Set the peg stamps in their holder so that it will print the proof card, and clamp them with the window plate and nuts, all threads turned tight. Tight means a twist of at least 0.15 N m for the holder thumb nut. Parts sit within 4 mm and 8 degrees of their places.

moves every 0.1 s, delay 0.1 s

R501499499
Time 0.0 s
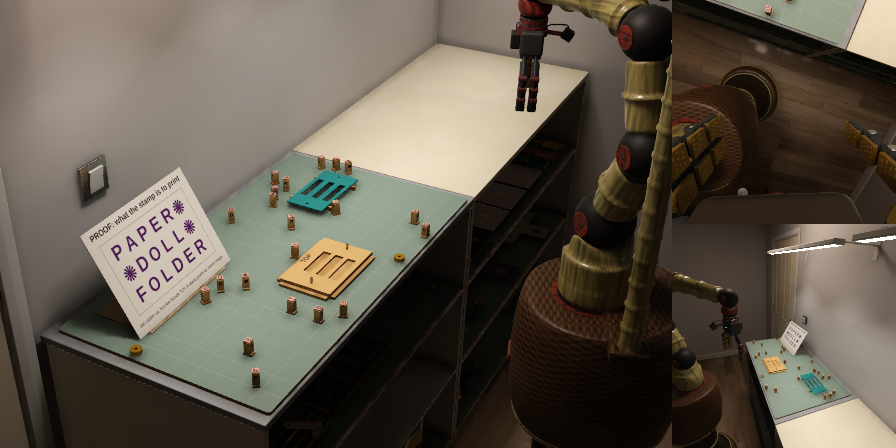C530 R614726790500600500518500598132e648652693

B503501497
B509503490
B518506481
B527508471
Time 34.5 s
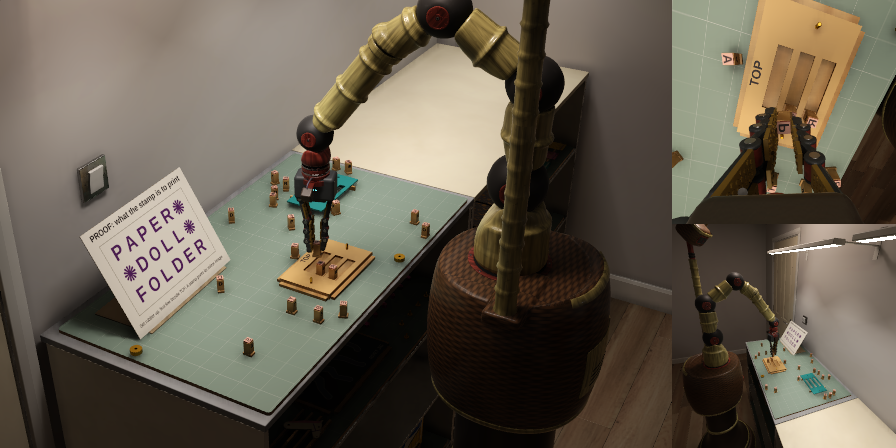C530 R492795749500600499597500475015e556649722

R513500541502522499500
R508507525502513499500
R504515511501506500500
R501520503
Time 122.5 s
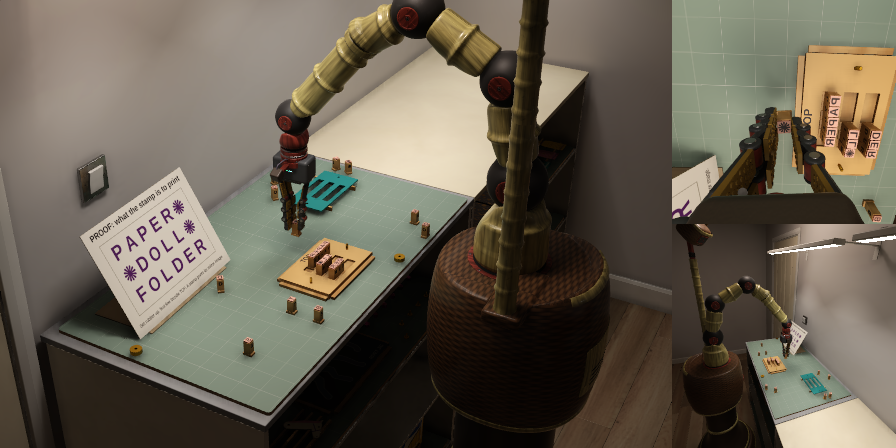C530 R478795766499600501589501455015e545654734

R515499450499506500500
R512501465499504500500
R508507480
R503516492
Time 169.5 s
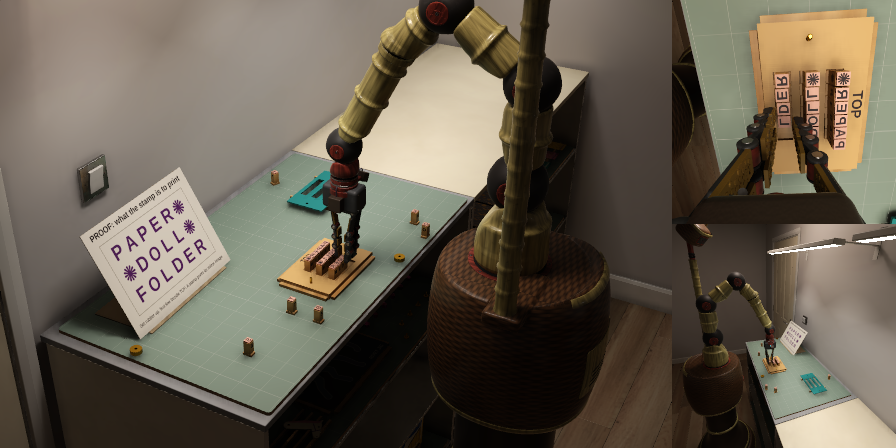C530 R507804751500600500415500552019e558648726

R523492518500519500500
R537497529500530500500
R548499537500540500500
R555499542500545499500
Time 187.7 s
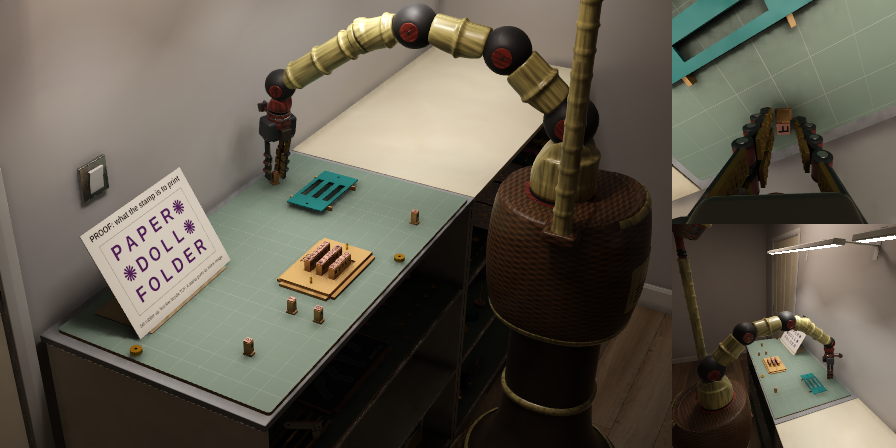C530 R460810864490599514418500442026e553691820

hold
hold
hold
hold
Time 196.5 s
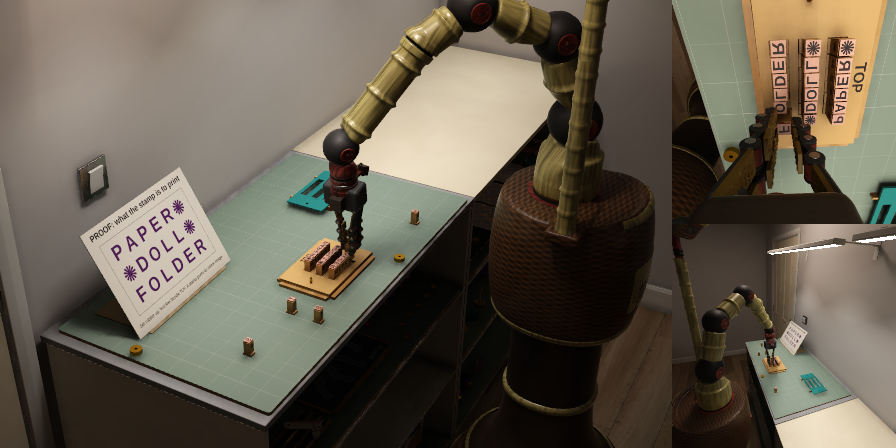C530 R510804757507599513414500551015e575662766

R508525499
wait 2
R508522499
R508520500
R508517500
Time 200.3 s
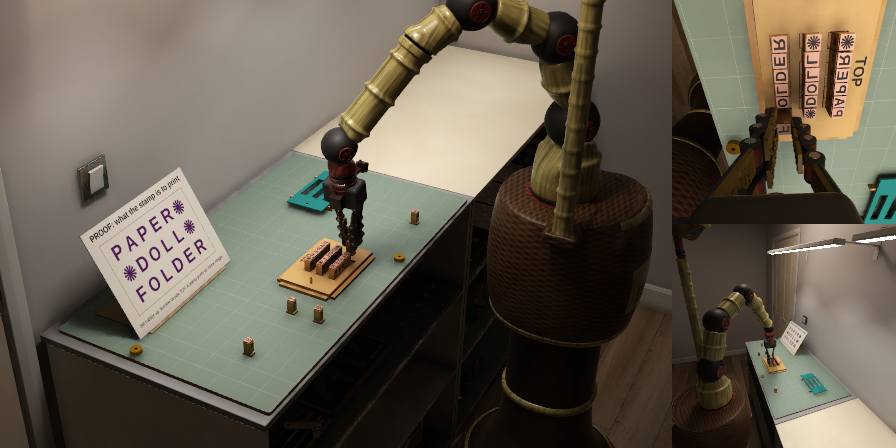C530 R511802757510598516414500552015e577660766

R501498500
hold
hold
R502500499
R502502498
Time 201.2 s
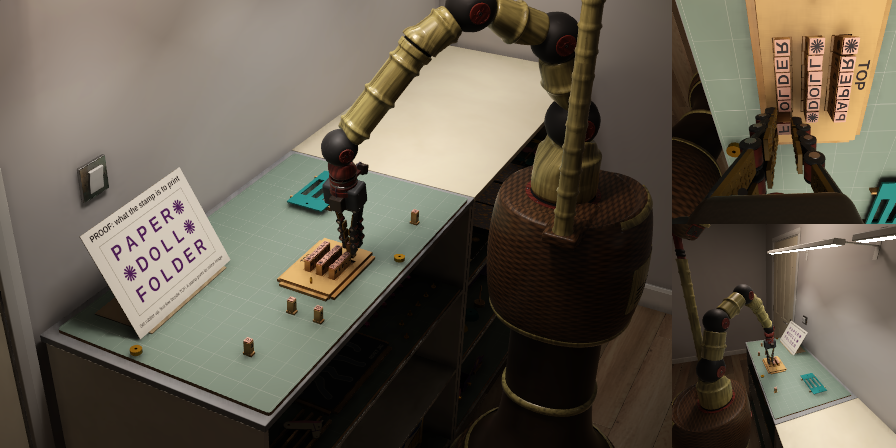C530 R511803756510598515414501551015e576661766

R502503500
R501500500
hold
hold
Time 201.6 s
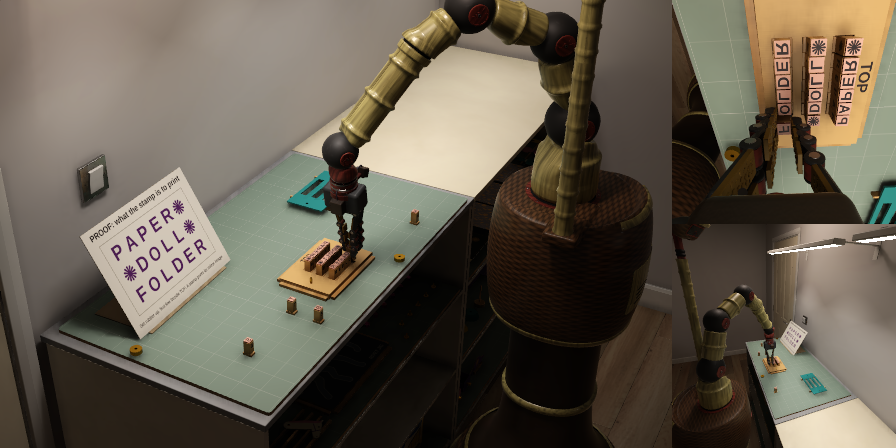C530 R511805756509598515414500551015e576662765

hold
R501501500
R501503500
R501503500
R501502500
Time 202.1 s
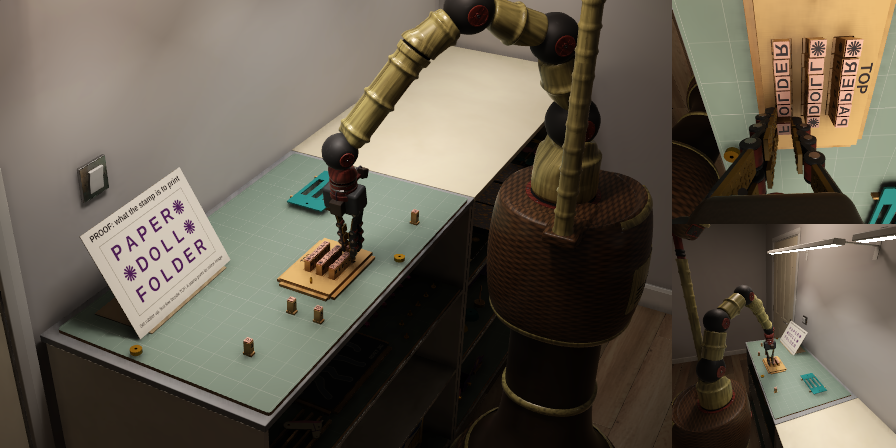C530 R511806756509598515414500551015e575662765

R501502500
R502503500
R502502500
R502502501
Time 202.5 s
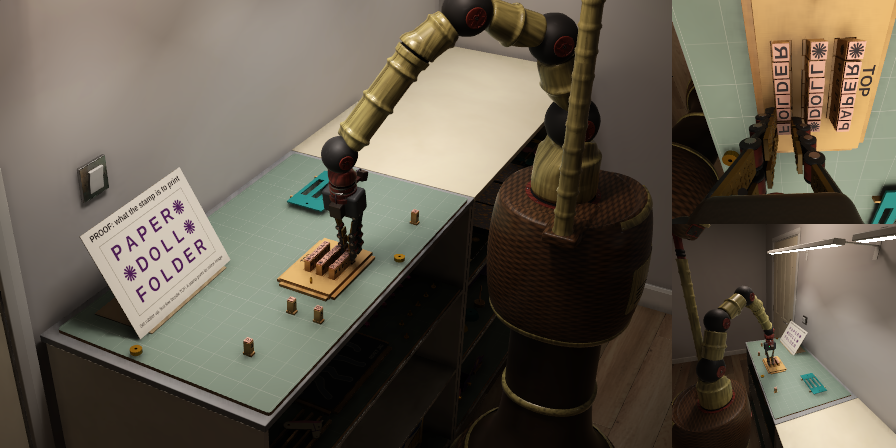C530 R511807756509598515414500551015e574663765

hold
R501500500
R501499500
hold
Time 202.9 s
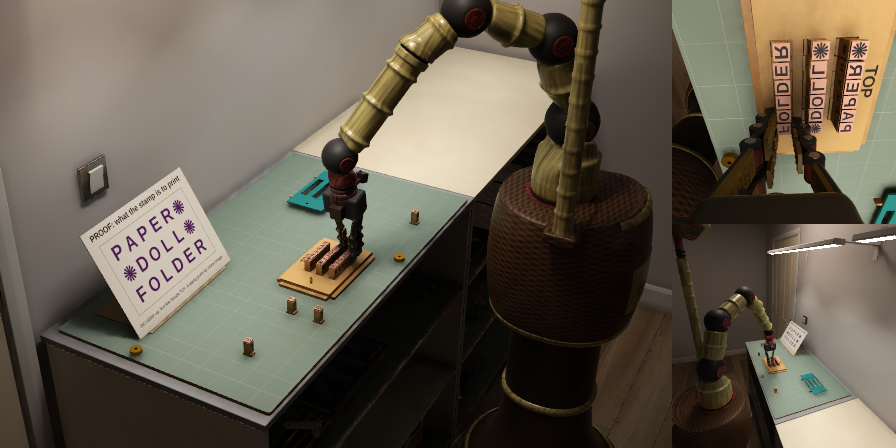C530 R511808756509598515414500551015e574664765

hold
R502499500500500500510
R502499500500500500504
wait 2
R501494501
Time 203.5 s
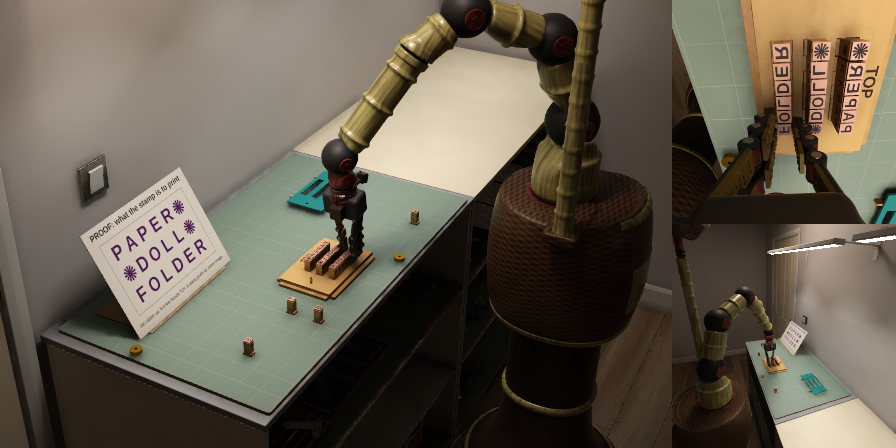C530 R511808756509598515414500551021e574664765

R501487501
R501481501
R502480500
R501484500
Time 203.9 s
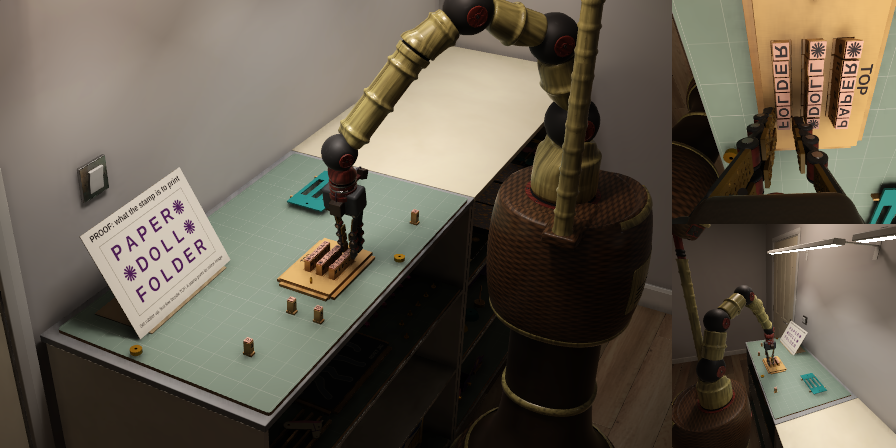C530 R511806756509598515414500551019e576662765

hold
hold
hold
hold
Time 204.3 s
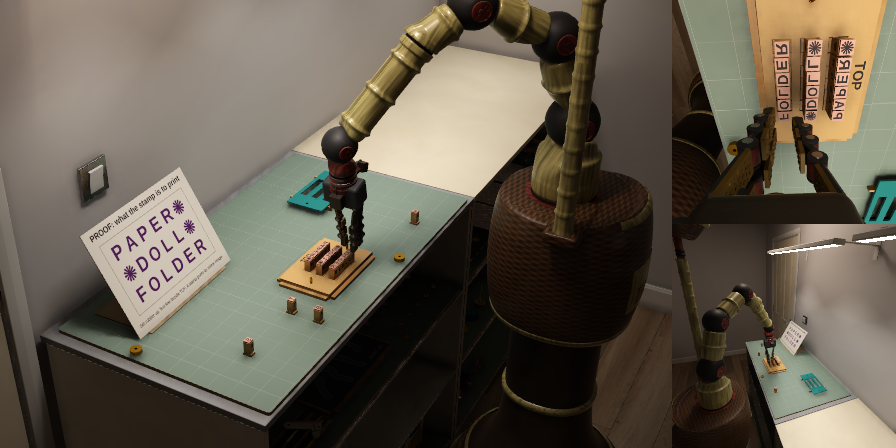C530 R511801756509598515414500551019e577660766

R501493507499500500540
R499489516499500501540
R496490534498501502540
R493496551498501502540
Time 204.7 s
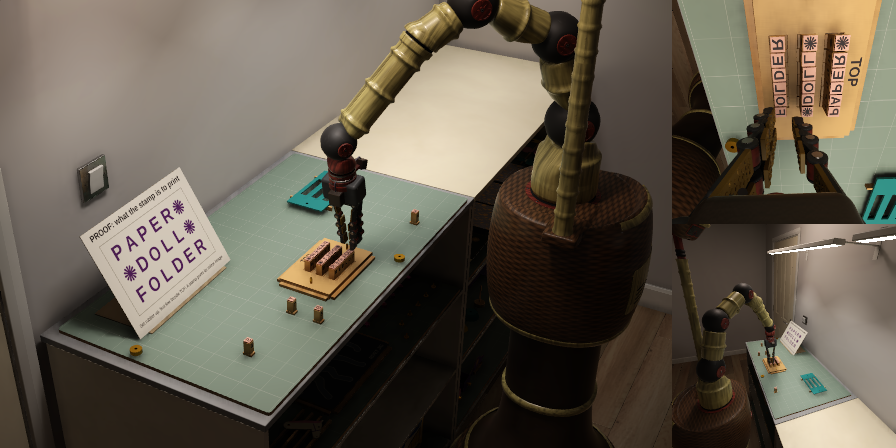C530 R510799759509599514414500551020e578659767

R491499566497500501540
R489499572497500502540
R488498574497500502540
R489498574497500502540
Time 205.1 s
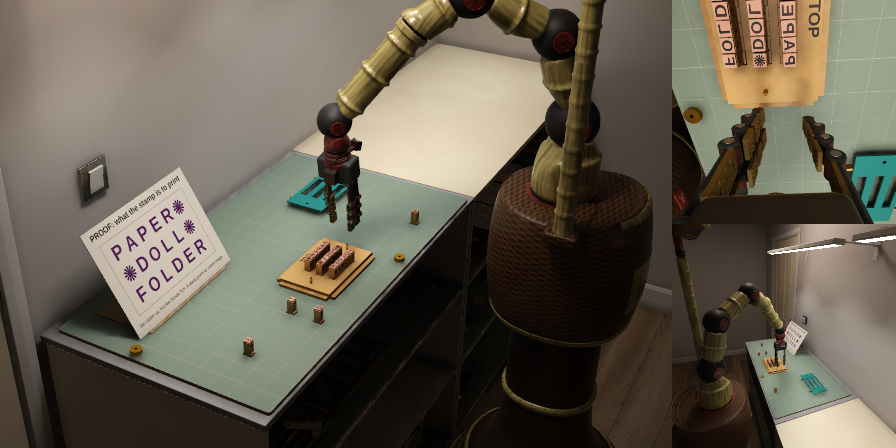C530 R506799783507599510414501551049e577658780

R489498574497500503540
R489499574497500503540
R488499574498500503540
R488499573498500502537
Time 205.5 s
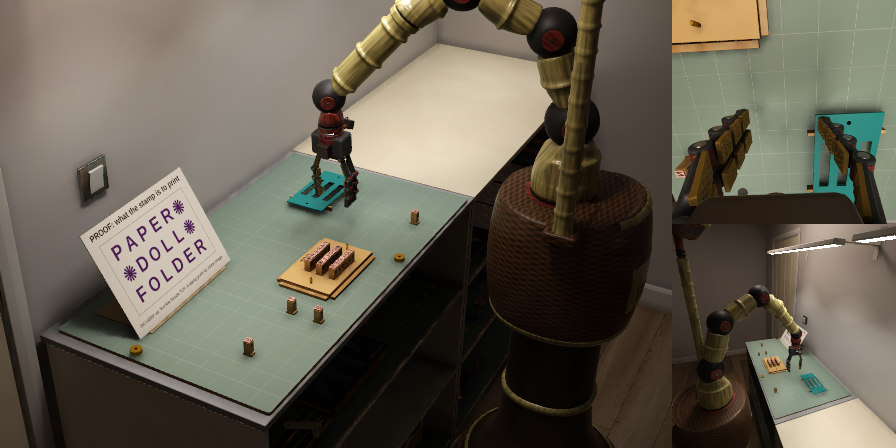C530 R501799813504600504414501551085e576660796

R489498568498500502500
R492499560498500502500
R494501543499500502500
R498504525
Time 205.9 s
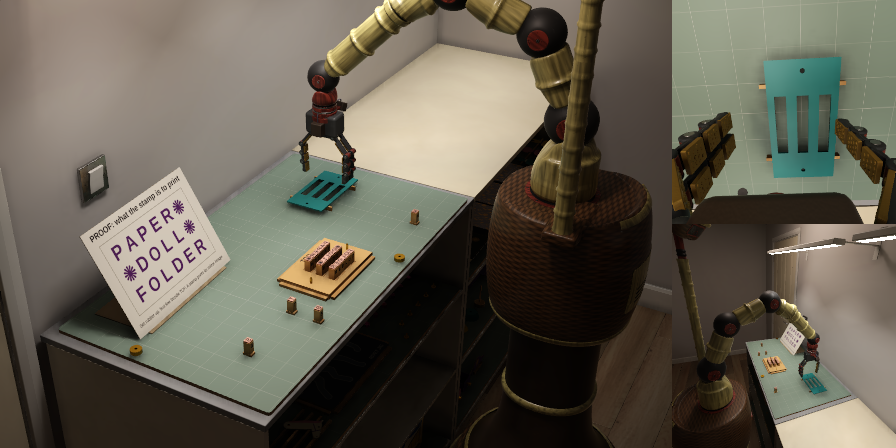C530 R496799840501600500414501551120e573665811

R499503510
hold
hold
hold
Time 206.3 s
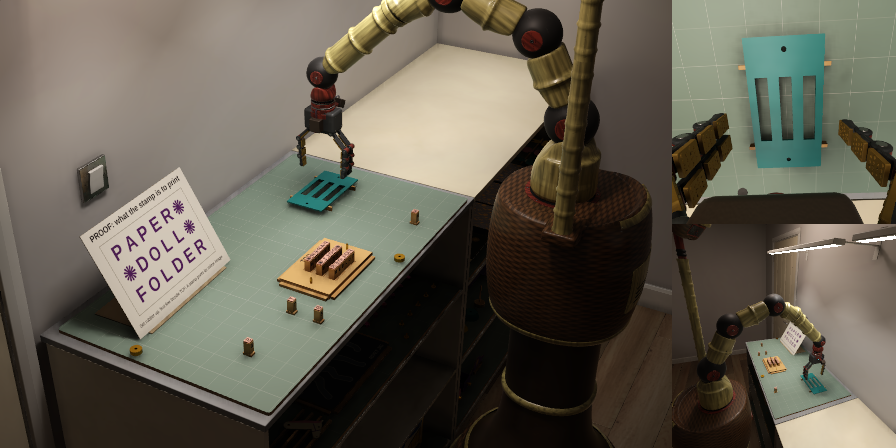C530 R495800847501600500414501551122e572667815

hold
R500501501
R499506501
R500515501
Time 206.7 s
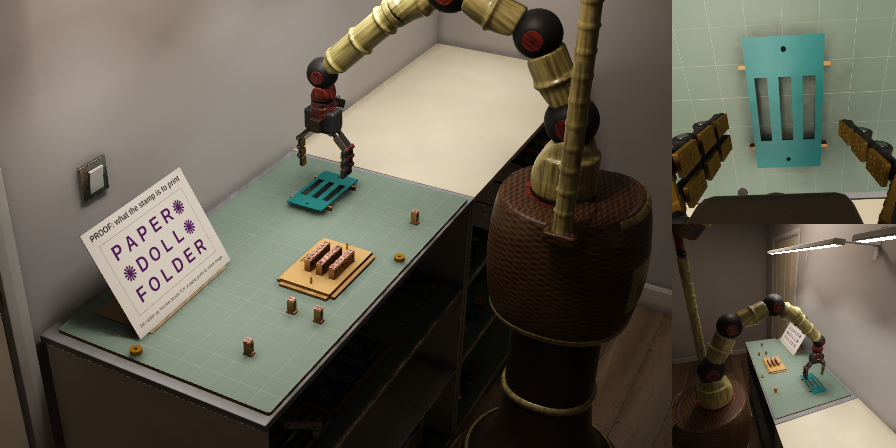C530 R495801847500600500414500551122e571667815

R501523500499499501500
R502527500
R502525500500500501500
R502518500
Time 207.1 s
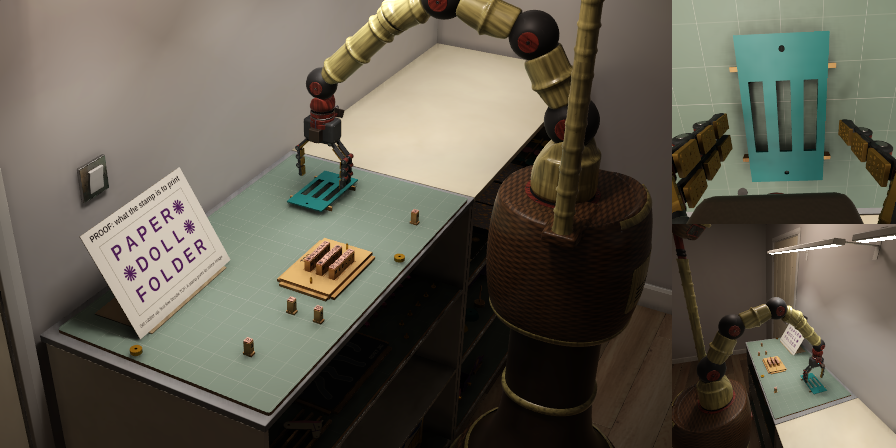C530 R494809847500600499414500550122e568672816

R502510500
R501502501
hold
hold
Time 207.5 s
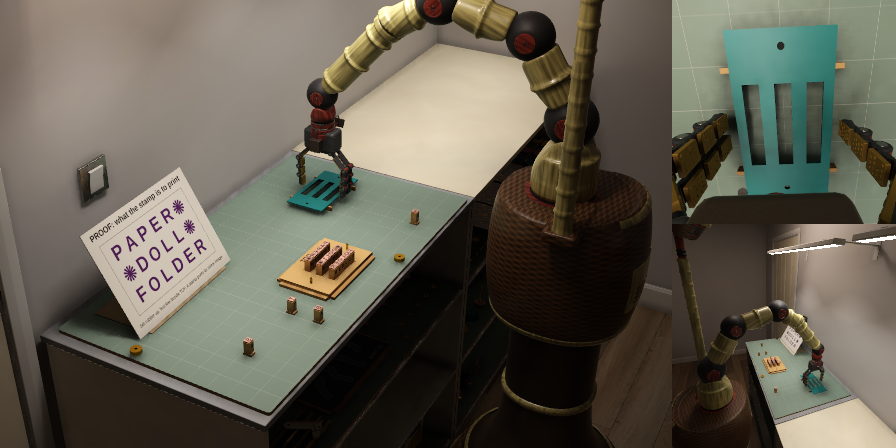C530 R494815847500600500414500551122e566675817

R501499500
hold
hold
R502498500500500500480
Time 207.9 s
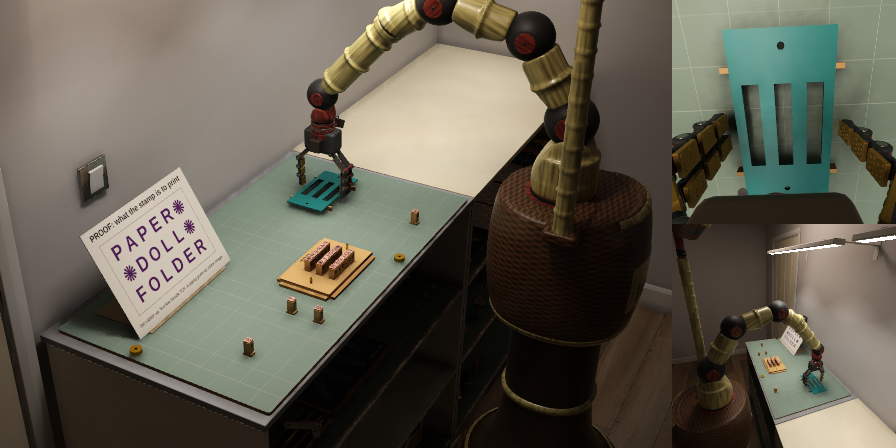C530 R494815847500600500414500551122e566676817

hold
hold
hold
hold
hold
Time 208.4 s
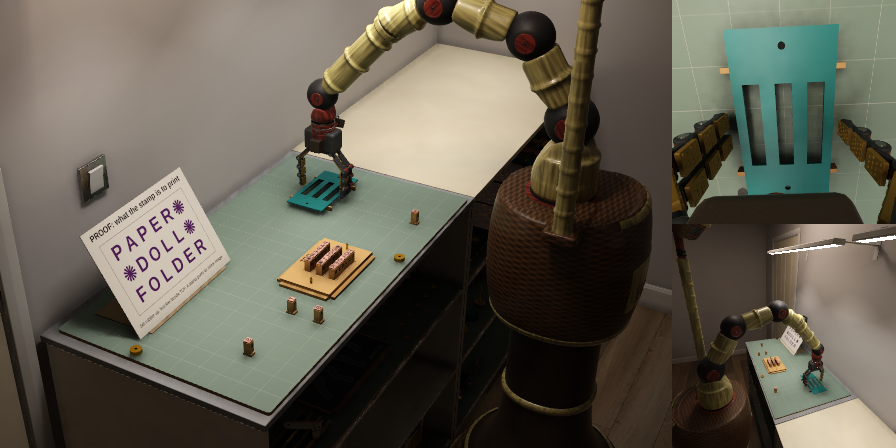C530 R495815847500600500414500551118e566675817

hold
hold
hold
R501499500500500500494
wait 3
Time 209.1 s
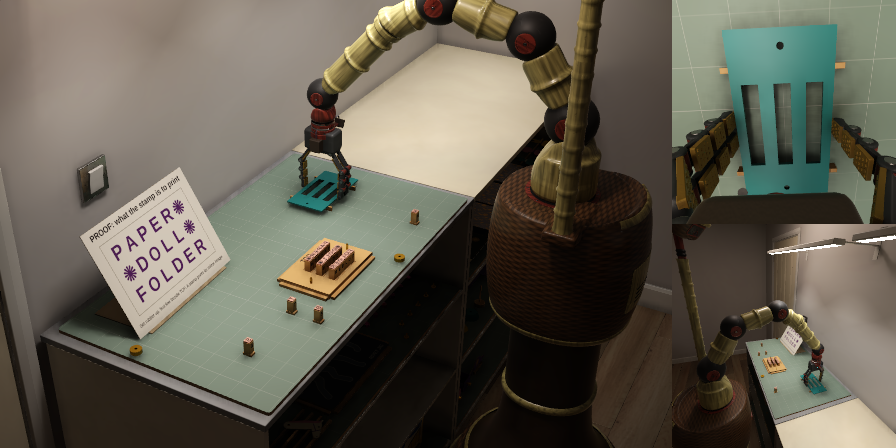C530 R494815847500600500414500551107e566675817

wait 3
R502493501500500500490
R502486501
R501473501
R501466499
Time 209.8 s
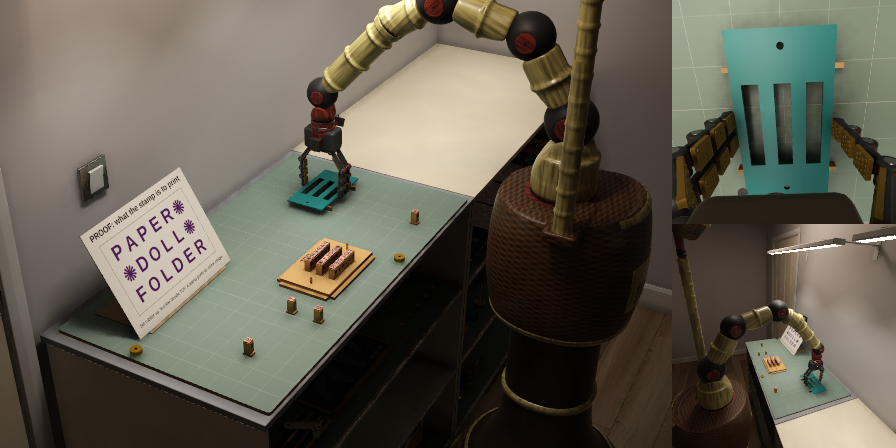C530 R495813847500600500414500551107e567674817

R501468493
R503480483
R502491469
R502496455
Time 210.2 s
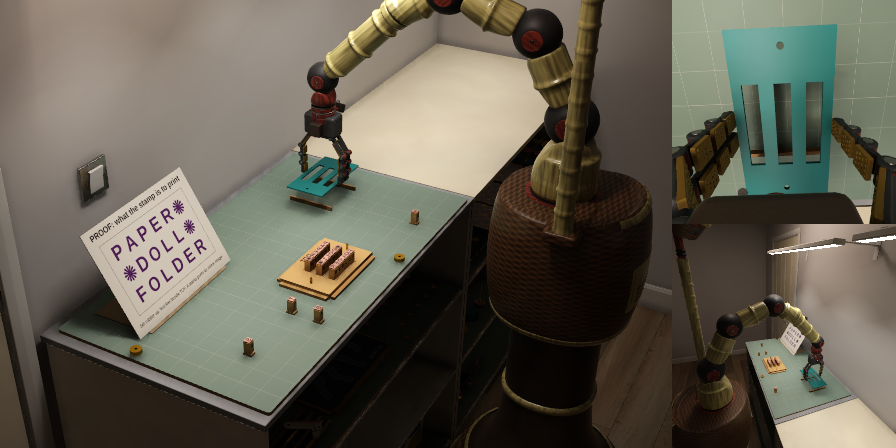C530 R495802844499600500414499551107e571668814

R504498446
R504497442
R505497440
R505498440
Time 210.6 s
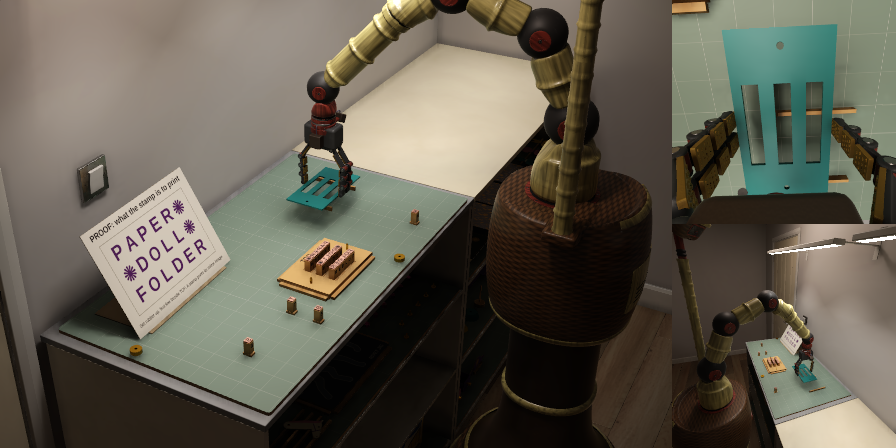C530 R495802824500600501414499551107e572664803

R505498440
R504498441
R504498440
R504498440
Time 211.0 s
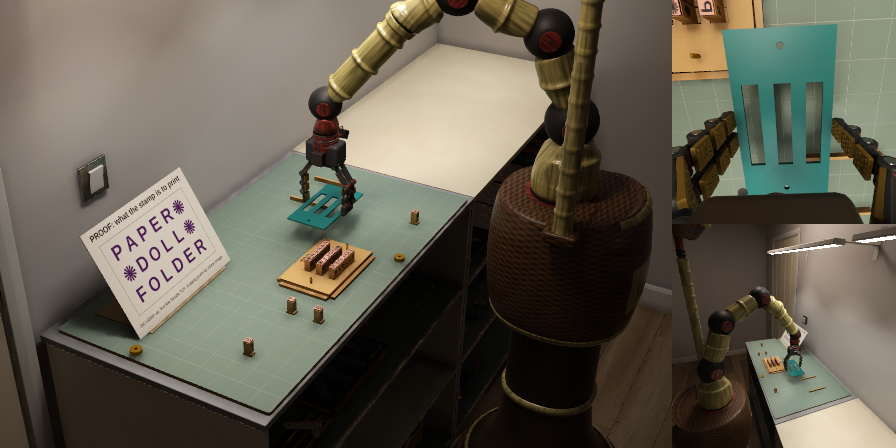C530 R497802799500600501414499551107e573661791

R504498440
R504498440
R504498441
R504499444
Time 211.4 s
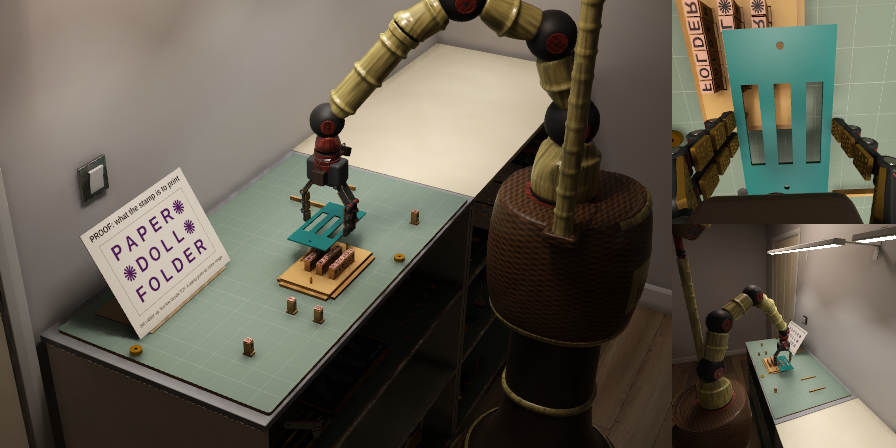C530 R498802775500600501414499551107e574661779

R503501453
R503503464
R502504479
R501504492499501500500
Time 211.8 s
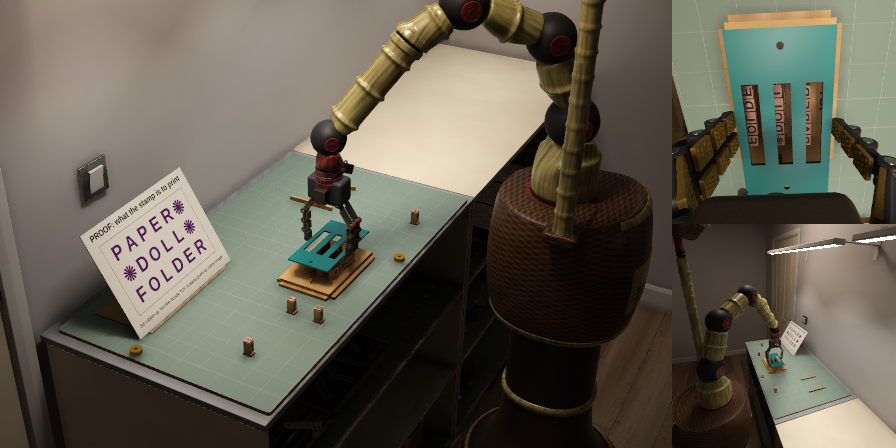C530 R499803755500600501414500551107e573662770

R501502499
hold
hold
hold
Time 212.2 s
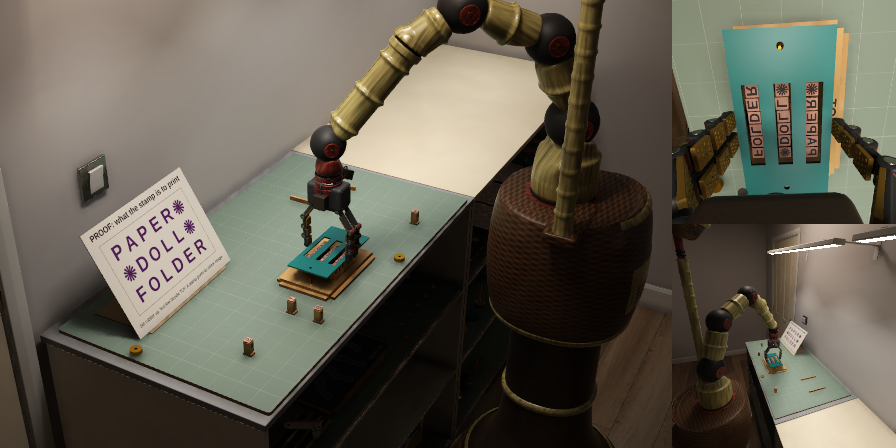C530 R498805752500600500414500552107e573663769

R502499500
R502501500
R502501500500499500500
R501500500
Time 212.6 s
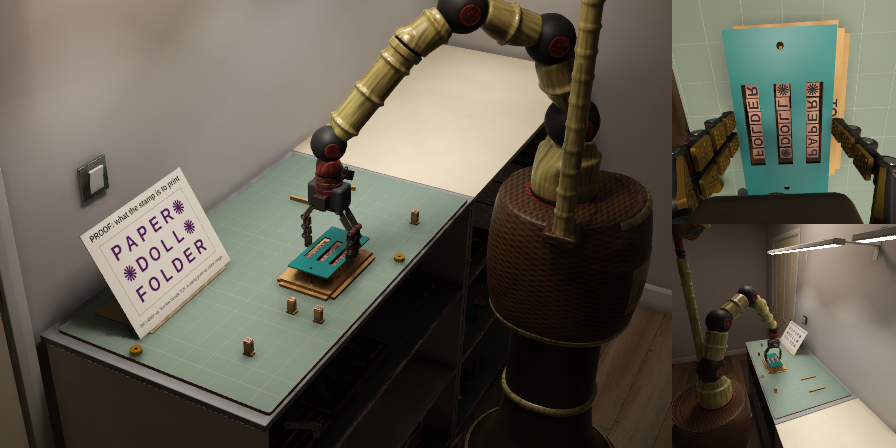C530 R499805752500600500414500552107e572663769

R501500500
R502501500
R502501501
R502500501
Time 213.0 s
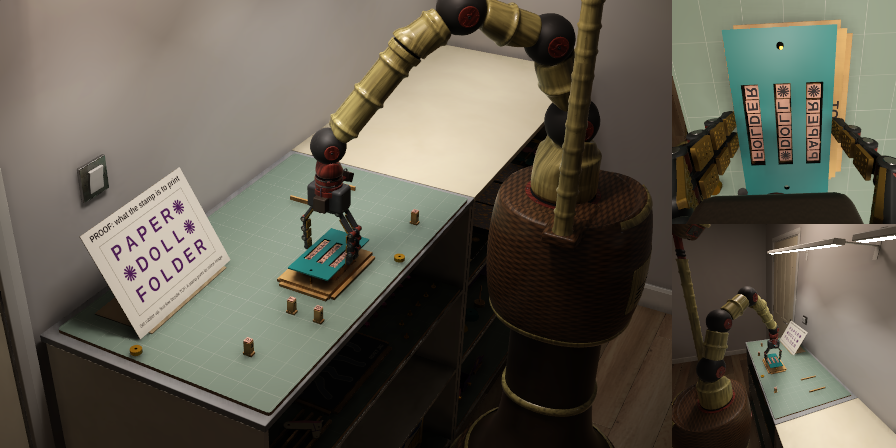C530 R498806752500600500414500551107e572664768

R501501501
R501501500
hold
hold
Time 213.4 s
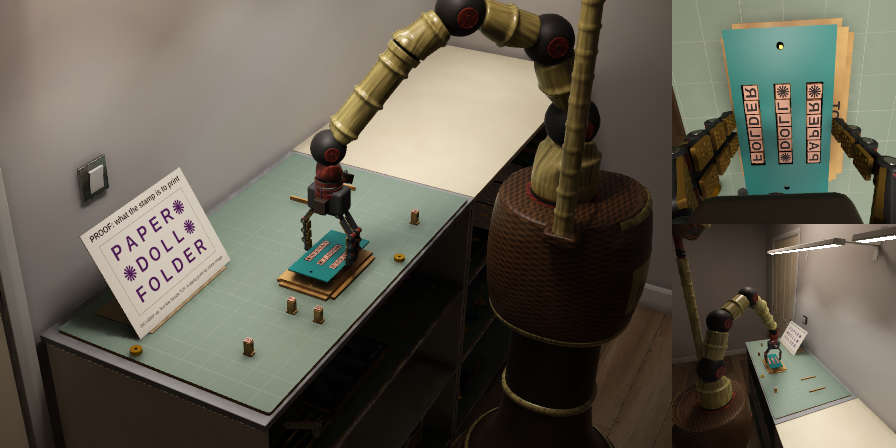C530 R498807752500600500414500551107e571665768

R502498501
hold
hold
hold
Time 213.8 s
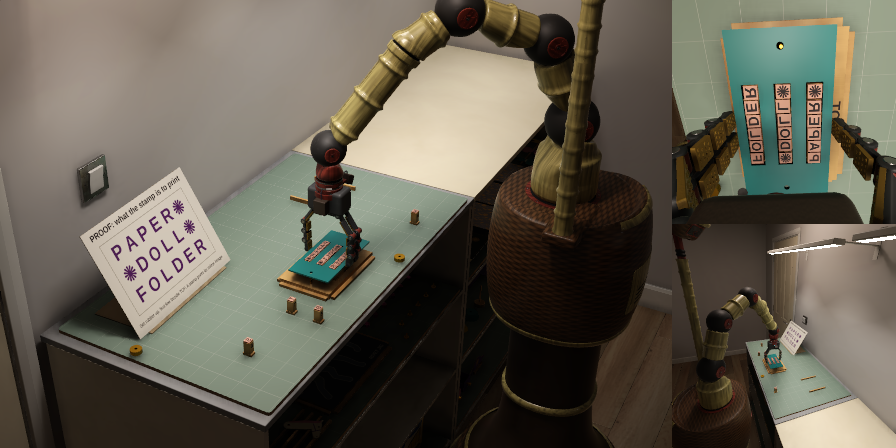C530 R499808752500600500414500551107e571665768

R501500500
R501502500
R501504500
R501503500
R502502500
